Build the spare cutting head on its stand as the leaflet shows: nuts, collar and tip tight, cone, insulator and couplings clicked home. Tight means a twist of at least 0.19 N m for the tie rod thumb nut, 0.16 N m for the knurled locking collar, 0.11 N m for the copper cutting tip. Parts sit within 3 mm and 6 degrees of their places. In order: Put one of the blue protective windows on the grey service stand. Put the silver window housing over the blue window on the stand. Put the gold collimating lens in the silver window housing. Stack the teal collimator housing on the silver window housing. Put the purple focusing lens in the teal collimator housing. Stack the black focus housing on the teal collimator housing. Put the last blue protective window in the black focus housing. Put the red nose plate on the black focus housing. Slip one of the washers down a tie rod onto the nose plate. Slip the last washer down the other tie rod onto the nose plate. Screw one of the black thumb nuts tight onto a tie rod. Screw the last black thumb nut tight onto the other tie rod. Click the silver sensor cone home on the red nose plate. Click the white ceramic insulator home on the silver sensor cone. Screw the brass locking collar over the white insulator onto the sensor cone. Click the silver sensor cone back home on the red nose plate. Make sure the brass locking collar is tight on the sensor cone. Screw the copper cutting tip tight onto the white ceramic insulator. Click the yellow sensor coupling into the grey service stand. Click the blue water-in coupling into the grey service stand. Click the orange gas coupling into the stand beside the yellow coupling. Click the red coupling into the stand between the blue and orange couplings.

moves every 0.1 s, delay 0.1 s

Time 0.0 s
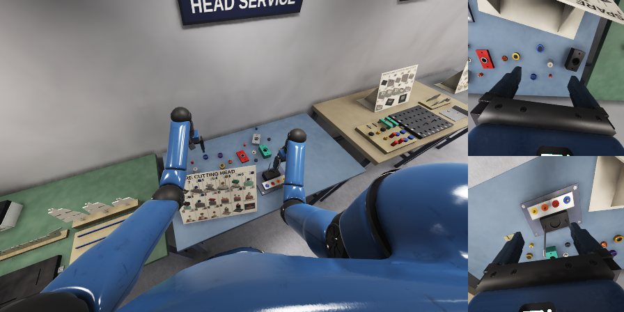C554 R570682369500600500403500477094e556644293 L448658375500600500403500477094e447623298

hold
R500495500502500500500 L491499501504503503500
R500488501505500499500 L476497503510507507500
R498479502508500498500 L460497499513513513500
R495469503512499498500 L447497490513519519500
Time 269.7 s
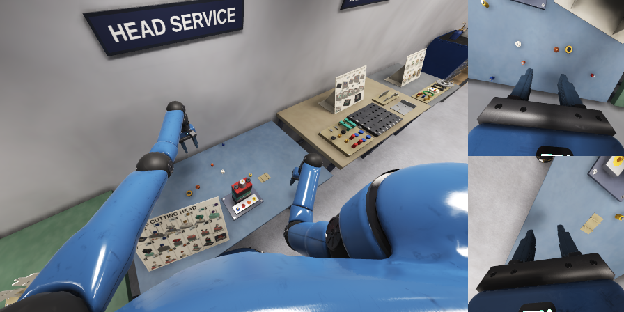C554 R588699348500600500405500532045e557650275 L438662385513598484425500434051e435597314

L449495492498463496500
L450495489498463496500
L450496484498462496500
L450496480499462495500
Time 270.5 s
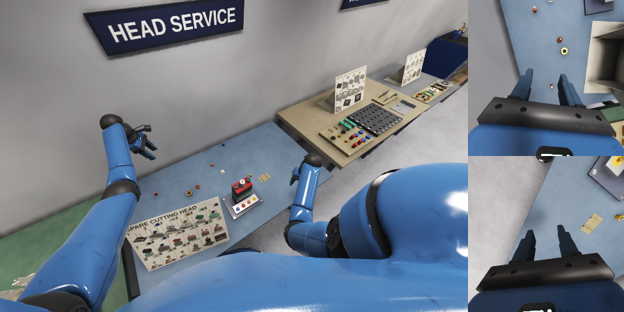C554 R588699348500600500405500532045e558650275 L390659368532594514538501408051e410620292

L455501459502467496500
L457502458502469497500
L460503456502473497500
L464504456502477498500
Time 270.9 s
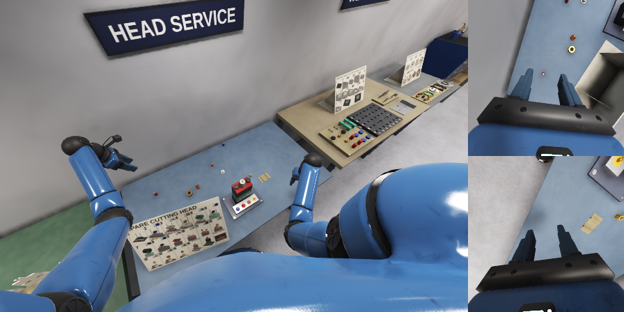C554 R588698348500600500405500532045e557650275 L372659352527592529573500432051e406631275

L474508463502483499500
L483510474501489499500
L492506487500494500500
L498502497
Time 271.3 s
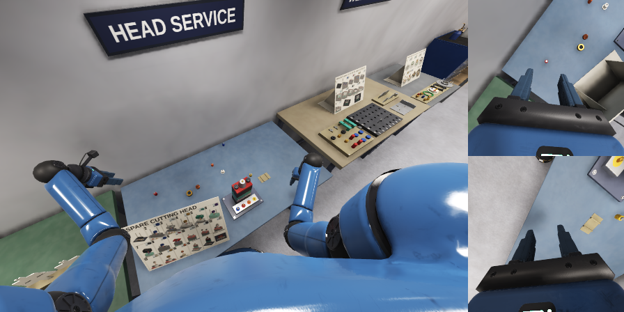C553 R588698348500600500405500532045e558650275 L362662338521590538587500451051e406636266

hold
hold
L500499500
hold
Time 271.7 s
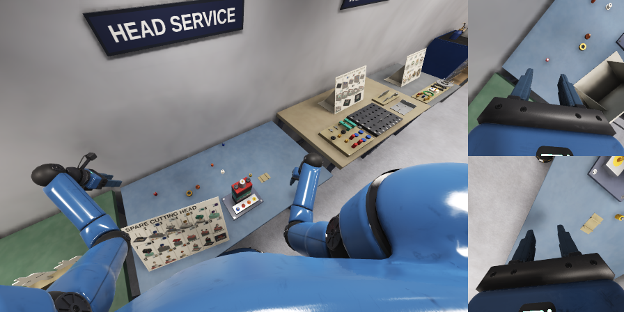C554 R588699348500600500405500532045e557650275 L362663337520591537587501452051e406636265

hold
R500499500
R500499500
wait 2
B500499502
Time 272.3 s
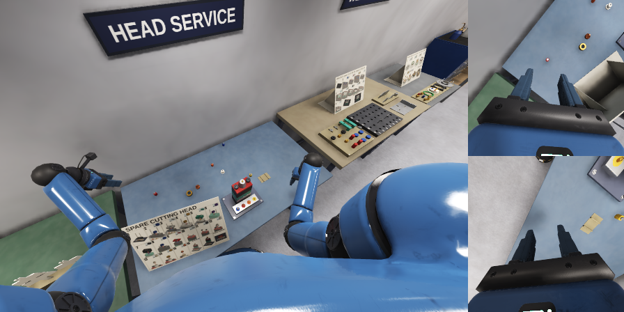C554 R588698348500600500405500532045e557650275 L362663337520591537587501451051e406636265

B500498508
B499496517
B498493527
B498490536
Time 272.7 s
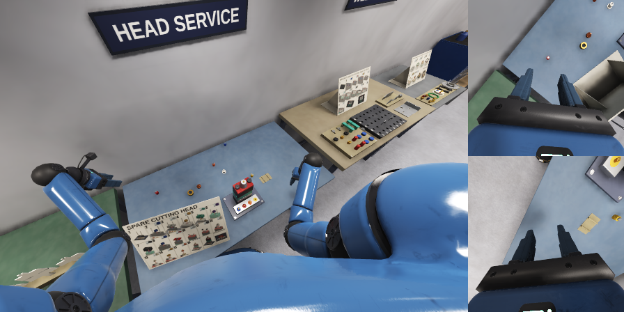C554 R588698348500600500405500532045e557650275 L362663337520591537587501451051e406636264

B498488543
B498486550
B498484558
B498482564
